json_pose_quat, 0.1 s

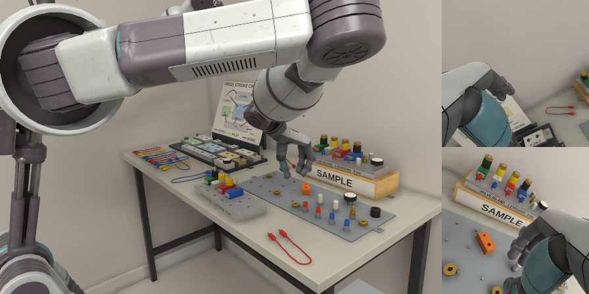R 660 -217 976, 4 -1 -100, 96 -28 4, 30, tips 22 33 153, 34 84 155, 9 83 154. L 752 159 1326, 1 0 -100, -100 0 -1, 119, tips 22 14 152, 30 -130 154, 6 -130 154. Camera -126 -869 1372, 58 76 -29, 78 -62 -7
{"right": {"position": [0.660, -0.217, 0.976], "rotation": [0.014, 0.801, 0.598, 0.015], "gripper": 0.030, "thumb": [0.022, 0.033, 0.153], "index": [0.034, 0.084, 0.155], "middle": [0.009, 0.083, 0.154]}, "left": {"position": [0.752, 0.159, 1.326], "rotation": [0.001, -0.706, 0.709, -0.003], "gripper": 0.119, "thumb": [0.022, 0.014, 0.152], "index": [0.030, -0.130, 0.154], "middle": [0.006, -0.130, 0.154]}}

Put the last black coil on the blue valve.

{"right": {"position": [0.688, -0.273, 0.975], "rotation": [0.014, 0.804, 0.595, 0.014], "gripper": 0.031, "middle": [0.009, 0.084, 0.154]}, "left": {"position": [0.752, 0.159, 1.325], "rotation": [0.001, -0.706, 0.709, -0.002]}}
